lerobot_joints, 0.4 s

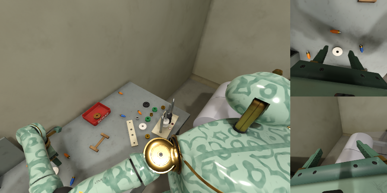R joints 26 4 13 144 148 107 145, 520 -341 1007, 92 -20 -34, -21 -98 2, 110. L joints 125 115 -103 84 -140 118 -116, 234 704 888, 0 -1 -100, -72 -70 0, 65. Torso joints 240. Base. Camera -115 312 1594, 72 -8 -69, -11 -99 1
{"right_j1.pos": 26.0, "right_j2.pos": 3.8, "right_j3.pos": 13.3, "right_j4.pos": 143.7, "right_j5.pos": 147.6, "right_j6.pos": 106.7, "right_j7.pos": 144.5, "right_grip.pos": 100, "left_j1.pos": 124.5, "left_j2.pos": 115.0, "left_j3.pos": -103.4, "left_j4.pos": 84.3, "left_j5.pos": -139.6, "left_j6.pos": 118.4, "left_j7.pos": -115.9, "left_grip.pos": 59, "t1.pos": 240.1, "forward.pos": 0.0, "left.pos": 0.0, "turn_left.pos": 0.0}

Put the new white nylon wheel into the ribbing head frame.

{"right_j1.pos": 26.0, "right_j2.pos": 3.8, "right_j3.pos": 13.4, "right_j4.pos": 143.7, "right_j5.pos": 147.6, "right_j6.pos": 106.7, "right_j7.pos": 144.5, "right_grip.pos": 100, "left_j1.pos": 127.4, "left_j2.pos": 118.9, "left_j3.pos": -107.5, "left_j4.pos": 81.0, "left_j5.pos": -140.6, "left_j6.pos": 114.6, "left_j7.pos": -111.1, "left_grip.pos": 59, "t1.pos": 240.3, "forward.pos": 0.0, "left.pos": 0.0, "turn_left.pos": 0.0}
